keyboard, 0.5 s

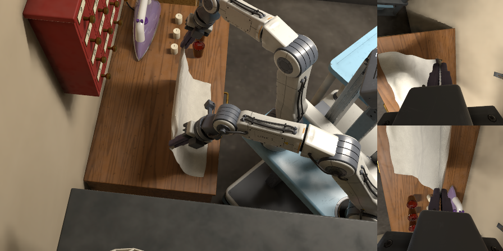R 14 1157 861, -36 93 4, -93 -37 10, 3. L -16 1159 493, -58 81 6, -81 -58 9, 3. Camera 1440, 2 90 43, 100 -2 0

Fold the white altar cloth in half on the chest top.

R> a39 f42 w3 j1 x3 L> a40 f41 w4 j3 x3
